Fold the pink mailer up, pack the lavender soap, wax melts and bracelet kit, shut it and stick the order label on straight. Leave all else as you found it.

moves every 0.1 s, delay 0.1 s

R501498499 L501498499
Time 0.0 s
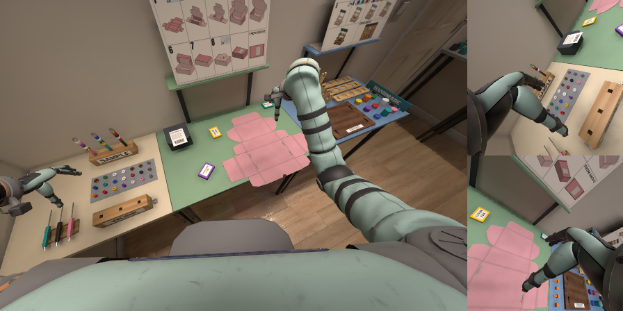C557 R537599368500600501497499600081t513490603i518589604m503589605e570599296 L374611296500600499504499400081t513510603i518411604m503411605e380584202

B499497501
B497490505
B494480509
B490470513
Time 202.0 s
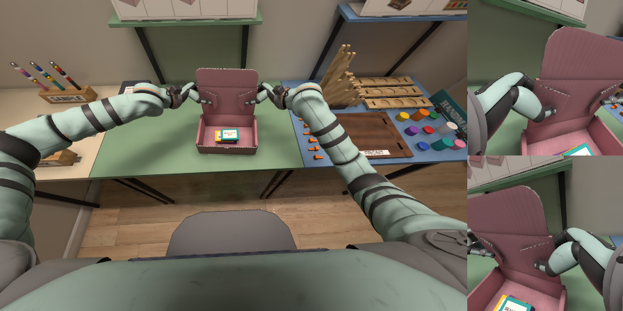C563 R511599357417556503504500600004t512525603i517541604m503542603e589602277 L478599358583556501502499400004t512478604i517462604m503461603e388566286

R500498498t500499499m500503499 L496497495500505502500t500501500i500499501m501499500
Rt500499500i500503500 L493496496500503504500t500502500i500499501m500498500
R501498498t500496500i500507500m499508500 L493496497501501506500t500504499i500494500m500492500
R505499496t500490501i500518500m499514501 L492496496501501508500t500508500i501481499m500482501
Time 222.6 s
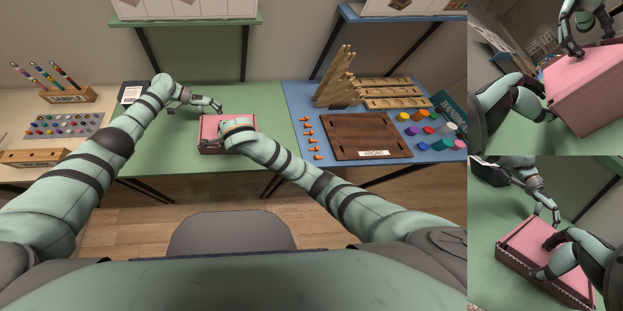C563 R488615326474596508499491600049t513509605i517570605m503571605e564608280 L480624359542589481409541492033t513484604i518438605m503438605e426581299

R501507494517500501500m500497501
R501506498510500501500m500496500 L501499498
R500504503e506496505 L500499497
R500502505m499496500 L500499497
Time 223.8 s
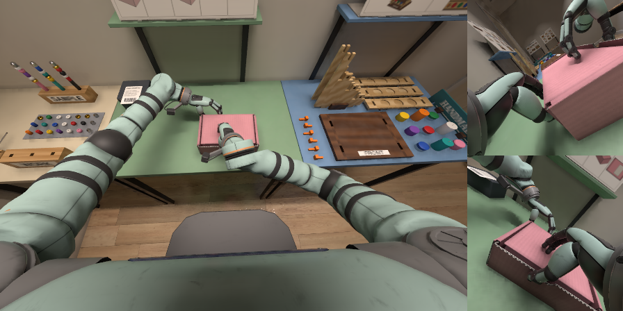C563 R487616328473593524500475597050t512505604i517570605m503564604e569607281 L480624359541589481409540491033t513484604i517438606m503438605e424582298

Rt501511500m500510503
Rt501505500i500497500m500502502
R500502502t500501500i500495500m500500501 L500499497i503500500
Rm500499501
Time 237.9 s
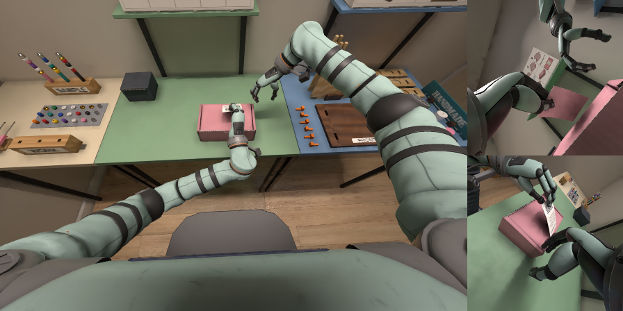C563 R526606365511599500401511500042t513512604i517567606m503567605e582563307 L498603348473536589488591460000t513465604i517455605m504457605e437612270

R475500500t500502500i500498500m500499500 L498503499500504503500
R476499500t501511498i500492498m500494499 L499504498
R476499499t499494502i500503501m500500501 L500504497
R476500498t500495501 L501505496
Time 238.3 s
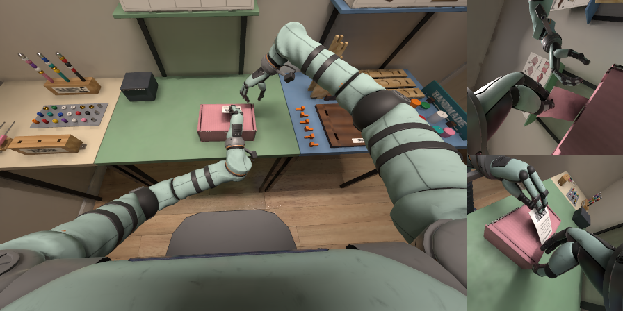C563 R516606366511599499401511500027t513521603i517559604m503563605e575563310 L498605347476536590483590460000t513466604i517456605m504457605e435611270

R476502498 L500506496
R477503498 L500506497
R478502498 L500506497
R486501498 L499503497
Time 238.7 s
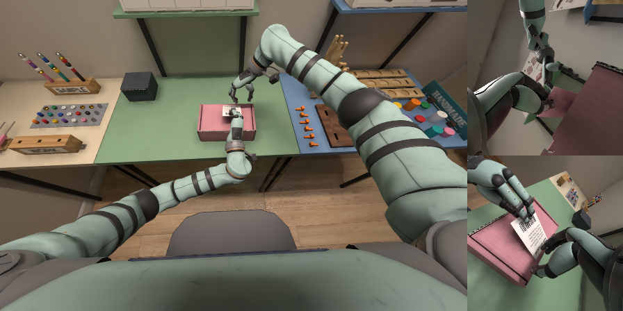C563 R505608365511599499401511500036t513515605i517564606m503564606e567563311 L499609346476536590484590460000t513466604i517456605m504457605e436612268

hold
hold
hold
hold
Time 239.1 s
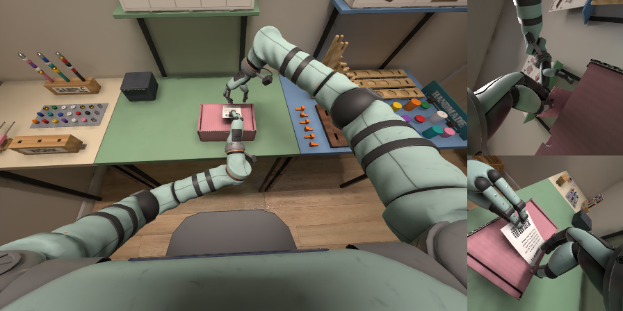C563 R503608365511599500401511500036t513515605i517564606m503564606e566564311 L498609346476536590484590460000t513466604i517456605m504457605e436612268

R501500497 L500501497
R501501495 L501503496500499500500
R501502494 L501503495500498500500
R501503495 L501503494e503500499
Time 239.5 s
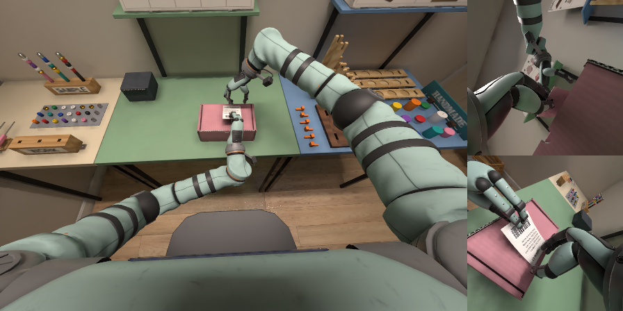C563 R504609364511599500401511500036t513515605i517564606m503564606e568565311 L499610345475536590484590460000t513466604i517456605m504457605e437613267

R500504497 L500502495500499500500e501500500
R500505498 L499501496e502500500
R500505497
R500504497
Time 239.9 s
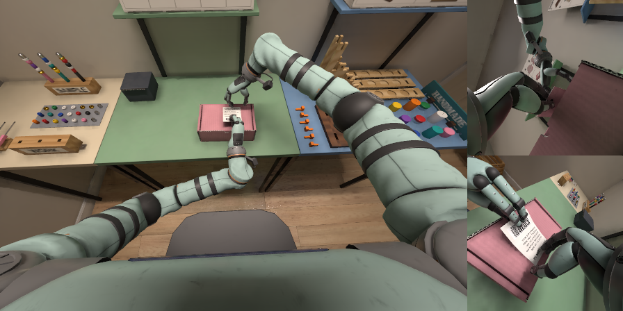C563 R504612364511599500401511500036t513515605i517564606m503564606e568566310 L499612343474536590484590460000t513466604i517456605m504457605e437613266

R500505498
R500504499
R500503499
R500502499
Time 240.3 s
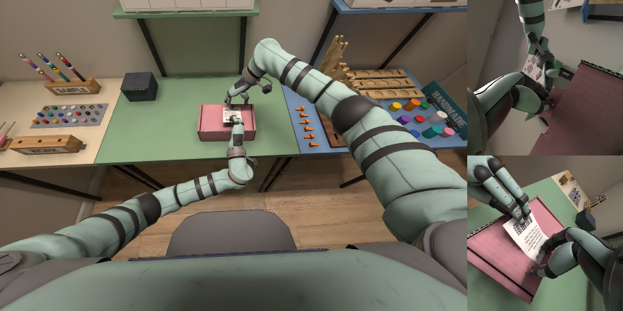C563 R504614363511599500401511500036t513515605i517563606m504564605e568567310 L499612343474536590484590460000t513466604i517456605m504457605e437613267

hold
R500502498i501502500m500501500
R500502495 L500499500
R500502492 L500501500
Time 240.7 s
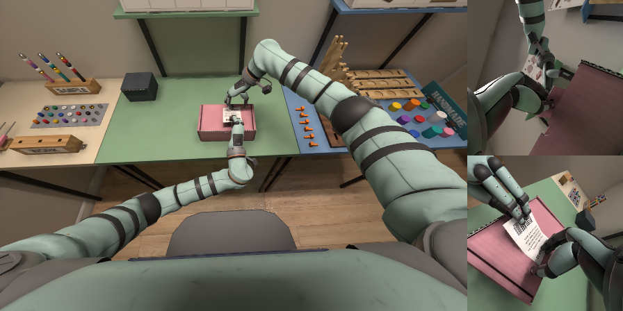C563 R504614363511599500401511500035t513515605i517563605m503563605e568568310 L499612344474536590484590460000t513466604i517456605m504457605e437613267

R501501490m500502501 L500501500
R501501490 L500501500
R501501493i500502500
R501501496i500502500
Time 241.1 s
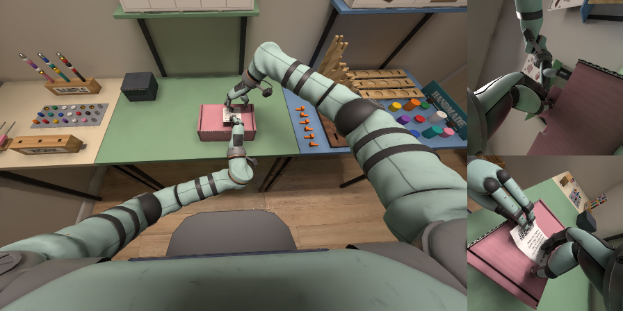C563 R504614360511599500401511500036t513515605i518564605m503564605e571569309 L499613344474536590484590460000t512466604i517456605m504457605e437613267

Rm500502501
hold
hold
R500502498 L500498500t500497499i500502499m500501499
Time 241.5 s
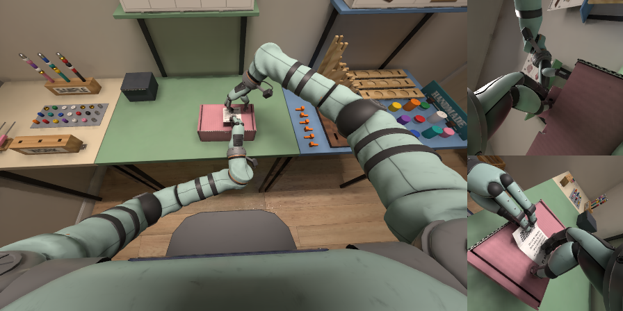C563 R504614360511599500401511500037t513515605i518565605m503564605e572569309 L499613344474536590484590460000t512466604i517456605m504457605e437613267

R500502499 L500497500t501500500i500501500m500501500
R500502501m501502501 L500496500t500501500i500499500m500499500
R500502504 L499496499t500502500i500498500m500498500
R500502506 L499497498t500502500i500497500m500497500
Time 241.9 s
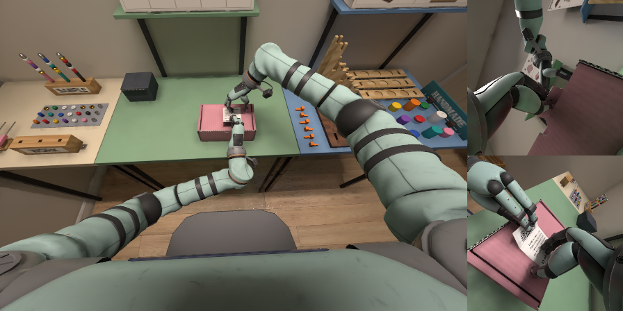C563 R504614360511599500401511500037t513515605i518564605m504563605e570569310 L499612344474536590484590460000t513467604i517455605m504456605e437613267

R500502505 L500497496t500503500i500496500m500496500
R500503501m499504502 L501497491t499506500i500495500m500493500
R501503497 L502497485t499506499i500496500
R502503494i499501501 L501495481500499499500t498504499
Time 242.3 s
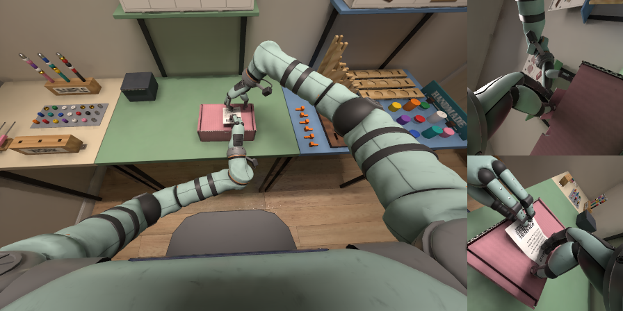C563 R504614361510599500401510500036t513515605i518564605m504563605e570568309 L499612341474536590485590459012t514475605i517450605m504449605e437614265

R502503492 L497493482500498498500i500498500
R502503491501500499500 L488491486498495493500t497500499
R501504492502500499500m499504501 L477488491496492488500
R501504491502501499500 L468486495494493487500t497499499e490505487
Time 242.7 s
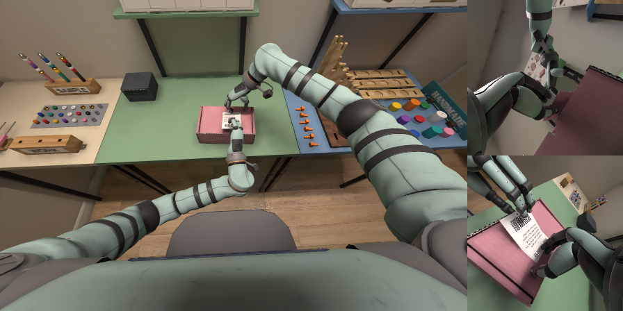C563 R504614358510600501400510500037t513515605i518564606m503564606e573569308 L495609336472540587494590457016t513477604i517448605m504448605e436617259

R501504489502501498500 L461486497493495488500t498498500e480503489
R501505488502500498500 L453487499492499492500e468500489
R501505487502500499500i500501500 L449487502491503495500t498497500e457496491
R501505484502500499500m501501500 L449488503491504496500e454491492
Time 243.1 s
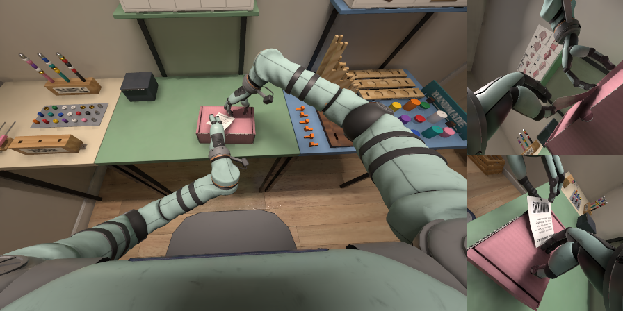C563 R504614354510599505401510501038t513515605i516564606m503566606e578571307 L477604336476555580509584446015t511475604i517448605m504448605e422617254

R501505483 L450488503491505496500t500498500e454487492
R501504484 L450487505490505496500e453483493
R501503484i502502500m501500500 L450487506490505497500t501499500e454479494
R501503486500499498500 L451487504491505497500t501500500e453473492
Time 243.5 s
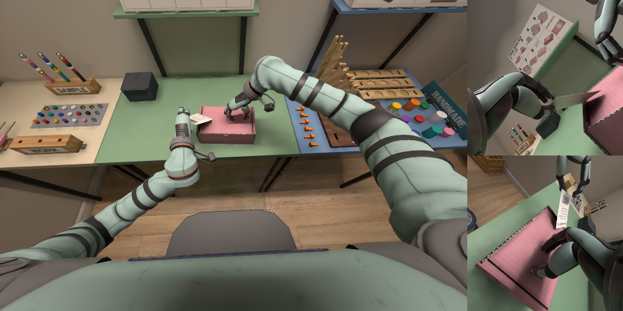C563 R504615348510599507401510501037t513515605i516563605m503566605e582572305 L455600338487567573508574433013t511473604i517448605m504448605e401609251

R501503488i502503501 L454488502492505496500t501500500e454469490
R501502491i502503501m500500501 L472492500495503497500t501501500
R501502494m500499501 L491496499t501501500
L500498500t501501500
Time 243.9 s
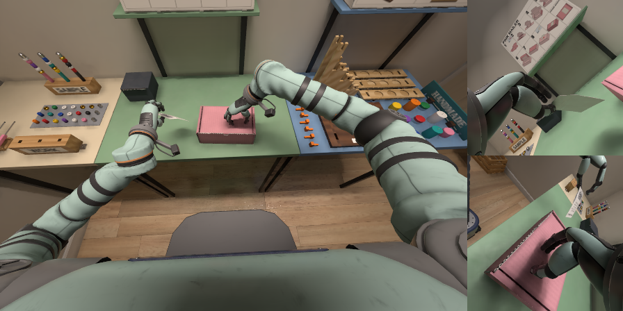C563 R504615344511599507401511501037t513515605i518563605m504565606e584572304 L440596339494575566507567426013t512474604i517448605m504448605e388600248

Ri501504500
Rm500499500
R501503498
Lt501500501
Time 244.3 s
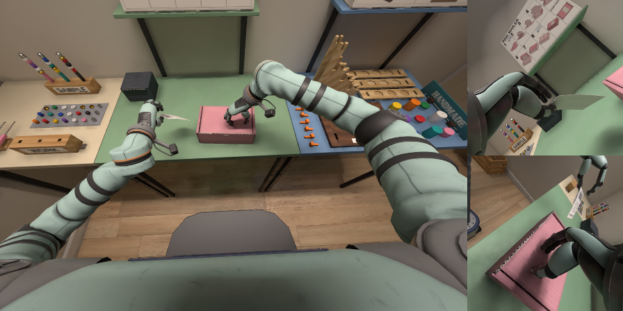C563 R504615344511599507401511501037t513515605i518564605m504565606e583572304 L440596339494575566507567426014t513474604i517448605m504448605e388600248

Rm500499500
Ri500504501
L502499499
Rm500499500
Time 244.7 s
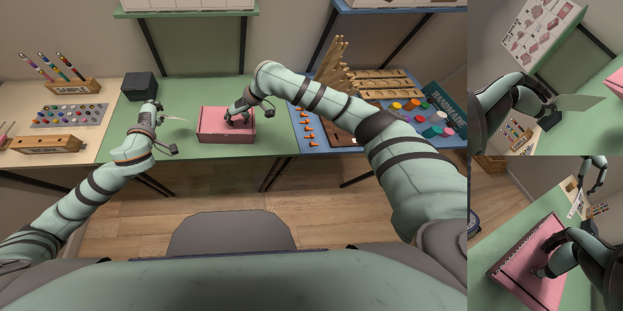C563 R504615344511599507401511501037t513515605i518564605m503564605e583572304 L440597339494575566507567426014t513474605i517448605m504448605e388600248

hold
Ri501504501 Lt499500499
hold
hold
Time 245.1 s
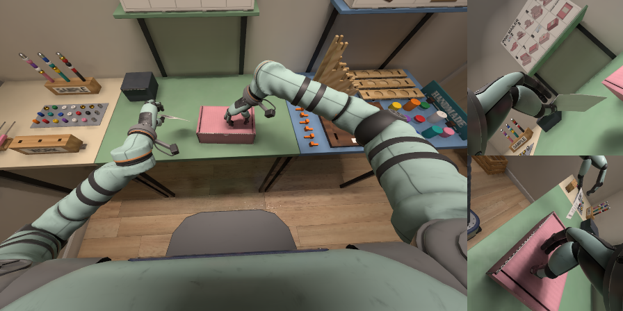C563 R504615344511599507401511501036t513515605i518564605m503564605e583572304 L441597339494575566507567426014t513474604i517448605m504448605e388601248

hold
hold
Ri501505501
R501502499t500505500i500496500m500495500 L507498501502499501500
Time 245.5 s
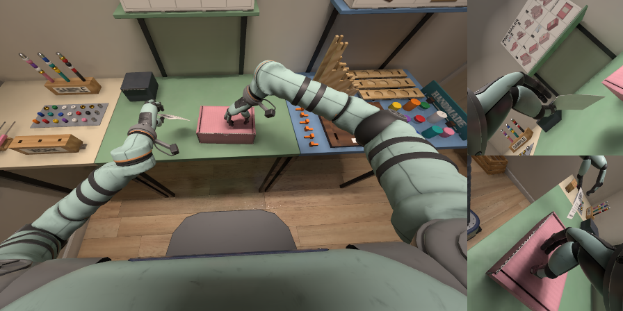C563 R504615344511599507401511501036t513515605i518564605m503564605e583572304 L441597339494575566507567426014t513474604i517448605m504448605e388601248

R502500499t500510498i500494499m500496499 L519497502506496502500
R502494499t502524494i499484496m500492498 L527496503509494502500
R503484501500501500500t503534486i499476492m500488496 L529497502509494502500e532518512
R508480505500505502500t502524490i499482494m500490497 L529497502509494502500e530514512
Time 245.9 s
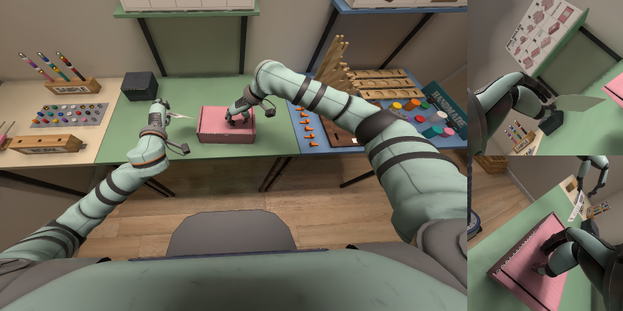C563 R504613344511599506401511501013t514530602i517553603m504557604e584570305 L449596340487568572510573433014t513474604i517448605m504448605e401608252

R516485511499510504500t498484505i501510503m500504502 L529497502509495502500e531512512
R522490514499513505500 L529498503508496501500e530510512
R525493516499514505500 L530498504506497501500t500500501e530508513
R526495516499515505500 L530498504505497501500e529505513
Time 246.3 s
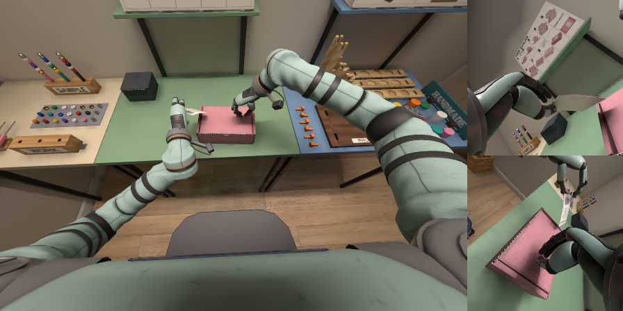C563 R512607349506600504401505516019t513525604i518556605m503557605e591568302 L461595342480558579513581443014t513474604i517448605m504448605e414613257

R524496515499515505500 L530498504504498501500
R517496511499511504500 L529498505503499501500
R507498505 L528498505502499500500
R501498501 L527499505502499500500
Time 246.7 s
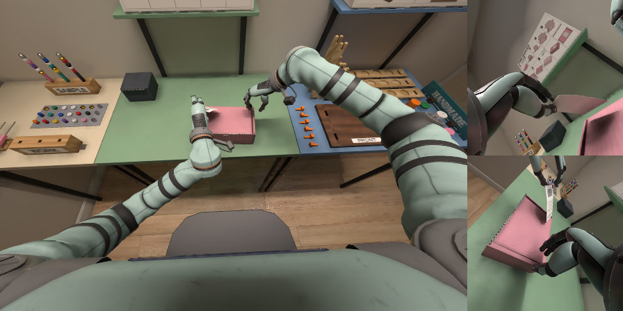C563 R520606355500600501406499534026t512520605i518559605m503559605e595568299 L476594345476553581514585449014t513474605i517448605m504448605e427615262

L526501505503499500500t500500499e524498512
L527501505503499500500e524497512
L528501505502499501500e526496510
L522500504502499501500e520496507
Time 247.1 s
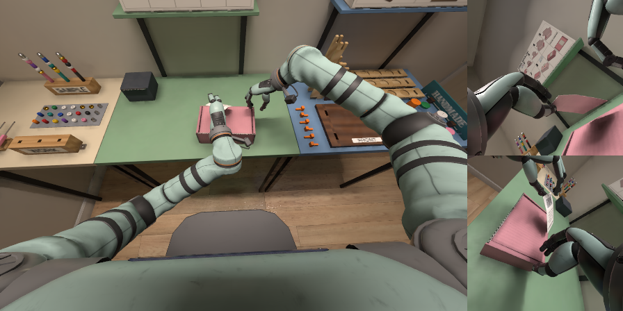C563 R520606355500600502406499534026t512520605i518559605m503559605e596568299 L487595347474550583514587452014t513474604i517448605m504448605e439613266

L510500501
R499499498500501500500 L501499499
hold
hold
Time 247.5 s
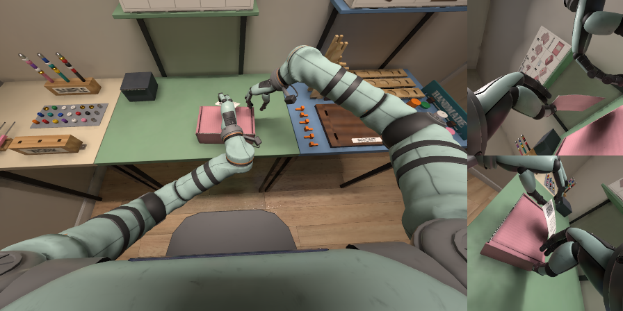C563 R520606355500600502406499535026t512520605i518559605m503559605e596568299 L491595348473549583514587454014t513474604i517448605m504448605e441613267

hold
L499499499
L498499499
hold
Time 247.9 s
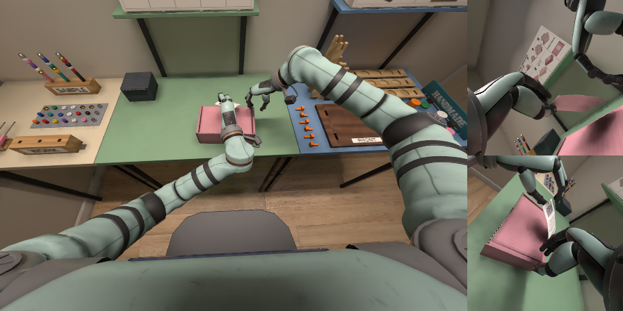C563 R520606355500600501406499535026t512520605i518559605m503559605e595568299 L491595348474549583514587453014t513474604i517448605m504448605e441613267

L498499499
Lt500500501
hold
hold
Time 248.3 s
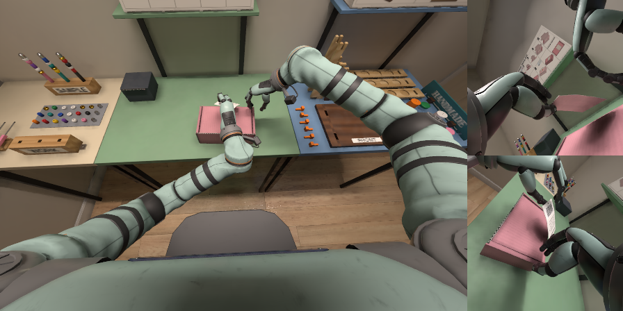C563 R520606355500600501406499535026t512520605i518559605m503559605e596568299 L491596348474549583514587453014t513475605i517448605m504448605e441613267

hold
hold
hold
Lt500499499 B499493507
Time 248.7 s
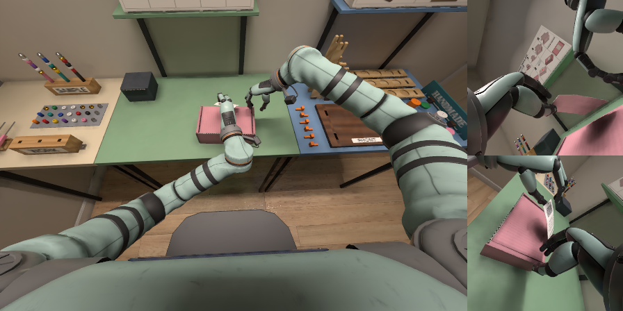C563 R520606355500600501406499535026t512520605i518559605m503559605e596568299 L490596348474549583514587453014t513474605i517448605m504448605e441613267

B497481519
B496467532
B496455543
B495447552
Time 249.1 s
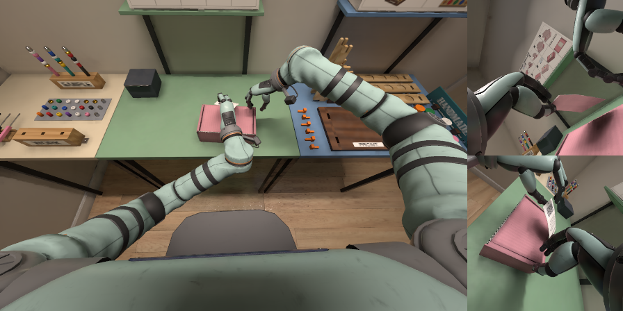C563 R521606355500600502406500535026t512520605i518559605m503559605e598568299 L491596348474549583514587453013t513473604i517448605m504448605e443613267

Lt500501500 B495443556
B495443555
B495448551
B496456543
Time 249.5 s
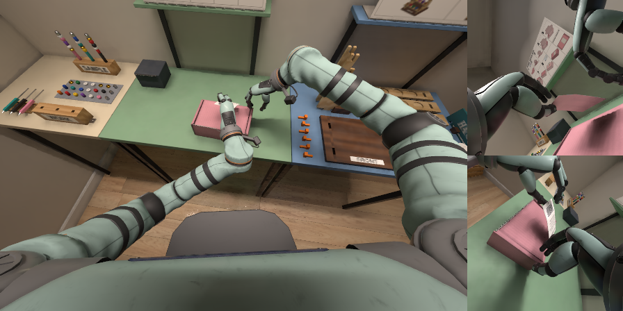C563 R520606355500600501406499535026t512520605i518559605m503559605e594568299 L490596348473549583514587453014t513474604i517448605m504448605e439613267

B497467532
B498481518
hold
hold
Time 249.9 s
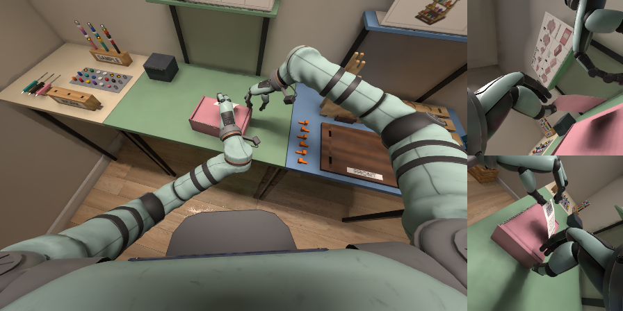C563 R519606355499600501406499535026t512520605i518559605m503559605e593568299 L489596348473549583514587453014t513474604i517448605m504448605e438613267

hold
hold
hold
hold
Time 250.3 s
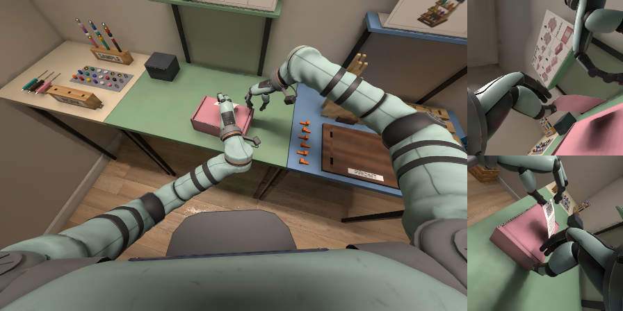C563 R520606355500600502406500535026t512520605i518559605m503559605e596568299 L491596348474549583514587453014t513474604i517448605m504448605e441613267

hold
Lt501500501
hold
hold
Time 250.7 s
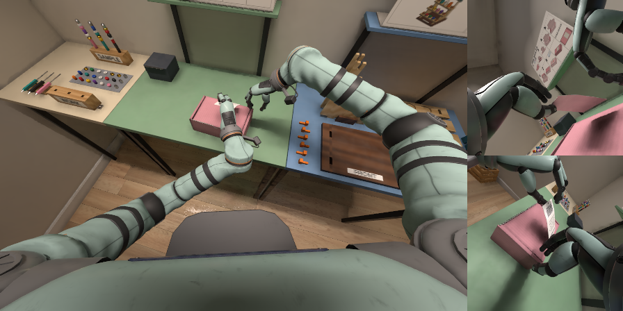C563 R520606355500600501406499535026t512520605i518559605m503559605e596568299 L490596348474549583514587453014t513474605i517448605m504448605e441613267

hold
hold
L499504501501502502500
L499509503501503503500t499500499
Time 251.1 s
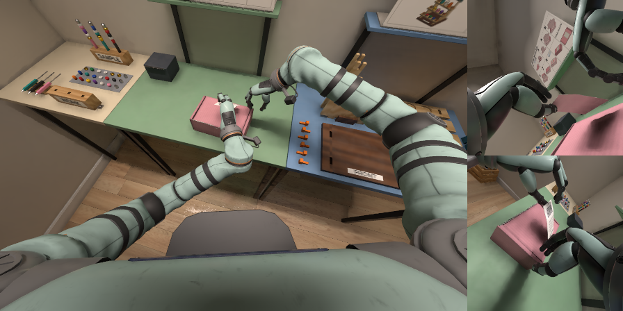C563 R520606355500600501406499535026t512520605i518559605m503559605e595568299 L491596348474548583513588454014t513474605i517448605m504448605e439613267

L499510502501502502500
L499508499
L498507497
L498506496
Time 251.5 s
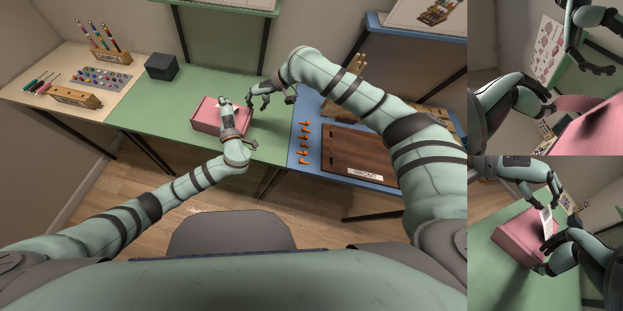C563 R520606355500600501406499535026t512520605i518559605m503559605e596568299 L490601349474547585510588454014t513474604i517448605m504448605e438613266

L498506496
L498506496
L498506495
L498507494
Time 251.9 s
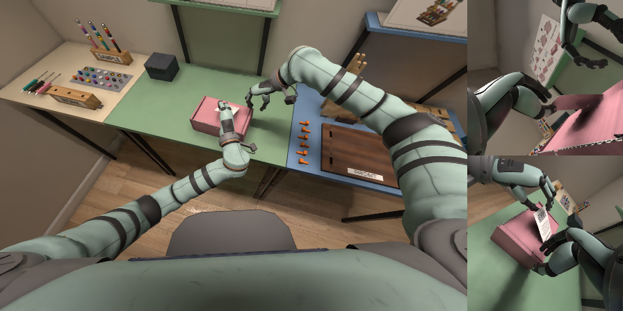C563 R520606355500600501406499535026t512520605i518559605m503559605e596568299 L490604347475547585510588454014t513474604i517448605m504448605e437614264

L498508495
L499508496t500499500
L499507497
L499506497
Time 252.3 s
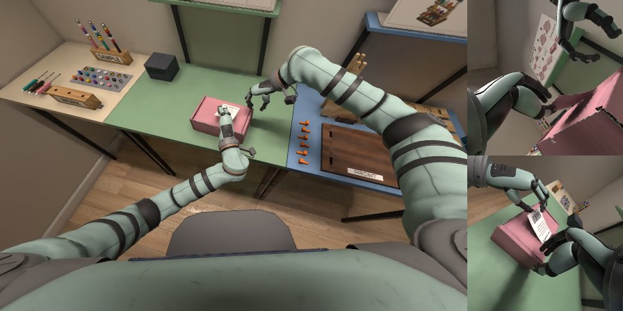C563 R520606355500600501406499535026t512520605i518559605m503559605e596568299 L490608346474547585510588454014t513474604i517448605m504448605e437615262

L498505497
L498504498
L499502499
L499501499t500501501
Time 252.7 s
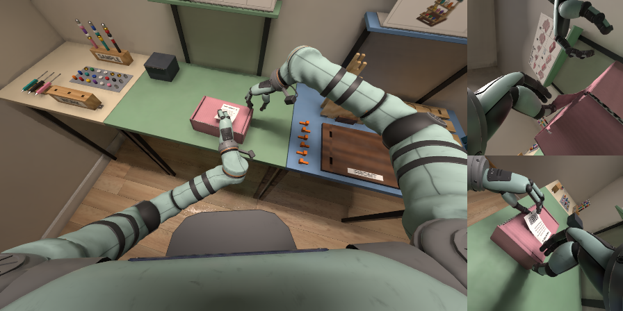C563 R520606355500600501406499535026t512520605i518559605m503559605e596568299 L489611345475547585510588454013t513473604i517448605m504448605e437616261

hold
Lt500501500
hold
hold
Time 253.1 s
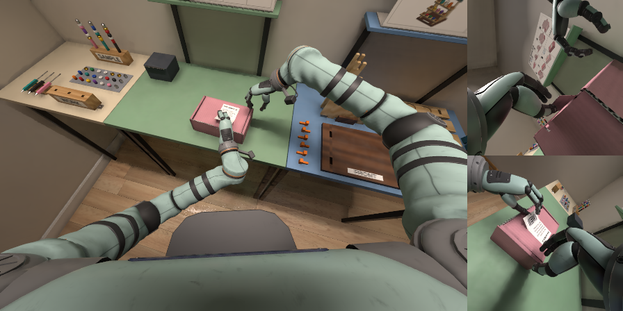C563 R520606355500600501406499535026t512520605i518559605m503559605e595568299 L489611345474547585510588454014t513474605i517448605m504448605e436616261

hold
hold
R478501500
R457503502
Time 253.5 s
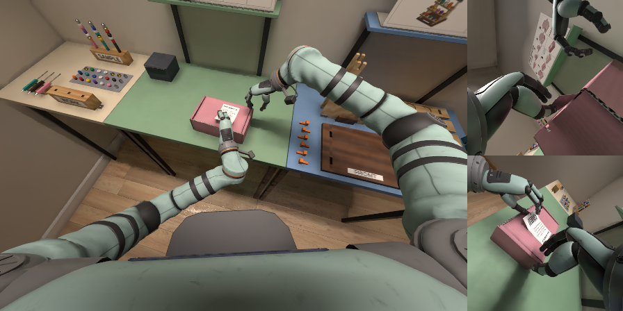C563 R516607355500600501406499535026t512520605i518559605m503559605e592569301 L489611345474547585510588454014t512475604i517448605m504448605e436616261

R449505502 L499499499t500499500
R451507502
R462509500501500500500
R475511498
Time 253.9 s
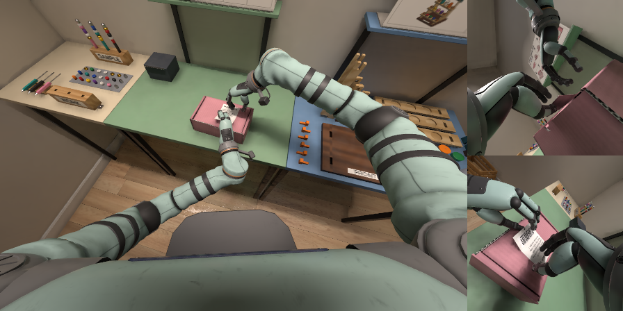C563 R497611356500600501406500535026t512520605i518559605m503559605e578571306 L489611345475547585510588454013t513474604i517448605m504448605e437616261

R487510497
R496509497
R500506499
R501504500
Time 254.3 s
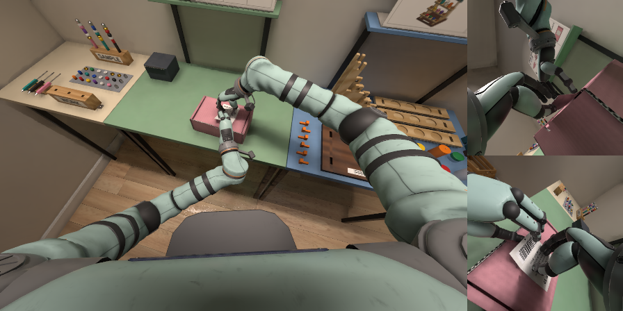C563 R494615356500600502406499535026t512520605i518559605m504559605e575573306 L489611345474547585510588454014t513474605i517448605m504448605e437616261

R501503500
R501504500
R501505500
R501506501
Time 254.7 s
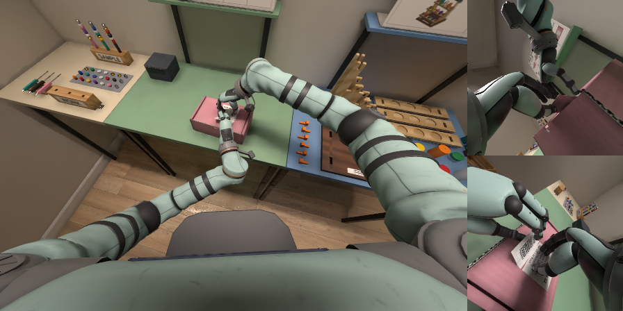C563 R494615357500600502406499535026t513520605i518559605m504559605e574574307 L489611346474547585510588454014t513475605i517448605m504448605e437616262

hold
hold
L499498498
L499498497e496499502
